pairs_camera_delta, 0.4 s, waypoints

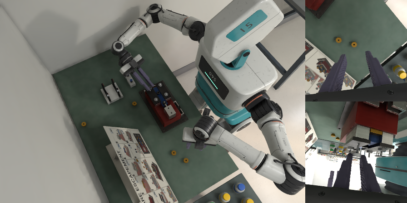R -15 -77 1312, 64 76 8, 72 -63 29, 18. L 182 195 1089, 1 43 90, 99 12 -7, 45. Base. Camera 2118, -1 -42 -91

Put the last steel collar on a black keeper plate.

R: position x=+0 y=+2 z=+4 grip=-18 | base forward=+0 left=+0 turn_left=+0.0
